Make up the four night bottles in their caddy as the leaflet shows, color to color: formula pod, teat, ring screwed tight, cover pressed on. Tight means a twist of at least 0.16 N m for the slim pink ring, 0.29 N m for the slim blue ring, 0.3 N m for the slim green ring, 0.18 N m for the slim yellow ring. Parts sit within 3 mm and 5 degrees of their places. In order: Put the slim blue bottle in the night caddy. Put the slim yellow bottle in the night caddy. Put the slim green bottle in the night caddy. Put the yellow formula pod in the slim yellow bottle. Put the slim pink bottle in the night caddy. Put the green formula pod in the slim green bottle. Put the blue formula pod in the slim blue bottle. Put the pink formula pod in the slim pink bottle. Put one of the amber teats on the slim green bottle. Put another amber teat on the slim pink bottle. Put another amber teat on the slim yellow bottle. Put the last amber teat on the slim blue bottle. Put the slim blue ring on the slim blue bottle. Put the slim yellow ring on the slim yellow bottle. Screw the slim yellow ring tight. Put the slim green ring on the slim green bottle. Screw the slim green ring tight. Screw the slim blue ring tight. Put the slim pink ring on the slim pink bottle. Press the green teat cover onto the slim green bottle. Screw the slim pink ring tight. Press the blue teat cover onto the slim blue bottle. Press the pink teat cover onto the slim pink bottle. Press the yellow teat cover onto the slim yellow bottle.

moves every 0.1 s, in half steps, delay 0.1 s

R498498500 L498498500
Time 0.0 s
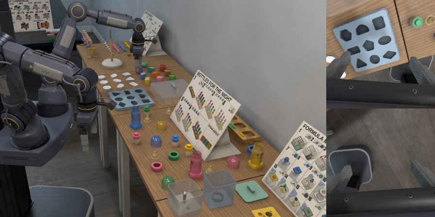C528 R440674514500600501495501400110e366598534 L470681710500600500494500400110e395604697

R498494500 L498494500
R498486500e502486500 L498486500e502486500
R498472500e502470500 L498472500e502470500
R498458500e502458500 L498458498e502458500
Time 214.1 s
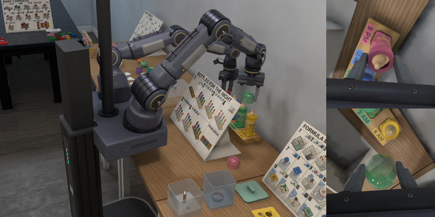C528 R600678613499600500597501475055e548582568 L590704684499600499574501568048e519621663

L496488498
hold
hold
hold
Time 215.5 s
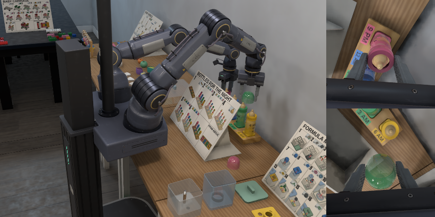C528 R600678613499600500597501475055e547582568 L590705684500600500574500568048e519620662

hold
hold
L496506498
L496512496
L496510496
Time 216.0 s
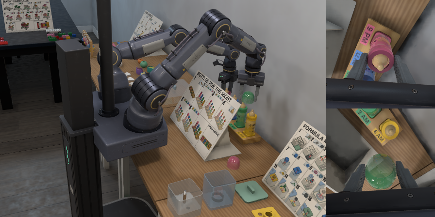C528 R600678613499600500597501475055e547582568 L590706683500600500574500568048e519620662

hold
hold
L496504496498532500500
L496504496498566500500
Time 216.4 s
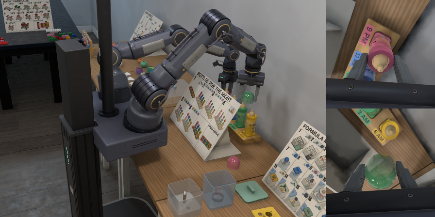C528 R600678613499600500597501475055e547582568 L590706683500600501575499566048e519620662

L496506498498592500500
L496506498498604502500
L496506498500610502500
L496506496500614500500
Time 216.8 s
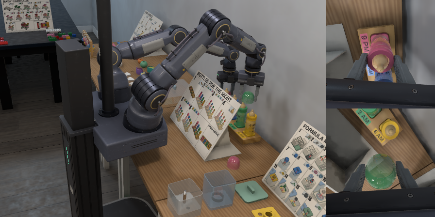C528 R600678613499600500597501475055e547582568 L590706683500600500600500505048e518621664

L494506499500612500500
L496506498500612500500
L496506498500612502500
L496508498500612502500
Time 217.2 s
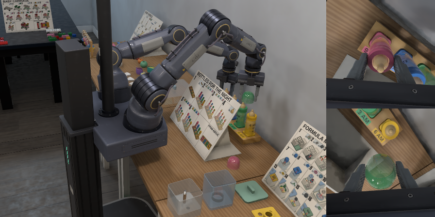C528 R600678613499600500597501475055e548582568 L589707683500600500571500430048e517620667

L496508500500612500500
L496506500500614500500
L498506500500612500500
L498506500500614500500
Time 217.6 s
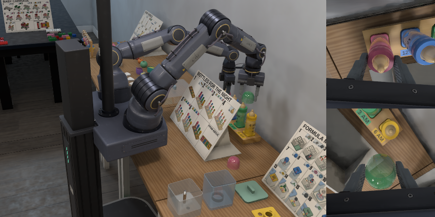C528 R600678613499600500597501475055e548582568 L589707684500600500499500400048e517622669

L498506500500614498500
L498506500500614498500
L498506498500612498500
L498506498500614498500
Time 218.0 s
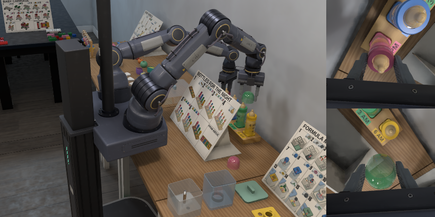C528 R600678613499600500597501475055e548582568 L589707684499600500426499432048e516623671

L500506498500614498500
L500506498500612498500
L500506498500600498500
L502506498500584498514
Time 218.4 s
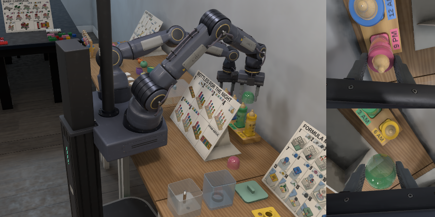C528 R600678613499600500597501475055e547582568 L590707684499600500400499506048e516624673

L500506498500548498512
L500506498
L500504500500504498500
L498498500500496498500
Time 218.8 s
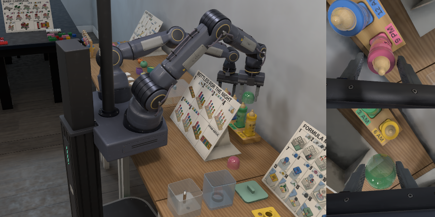C528 R601678613499600500597501475055e547582568 L590708684499600500406499535061e516626674

L496496498500468498500e499504506
L496496498500438500500
L498498498500412500500
L498498498500396500500
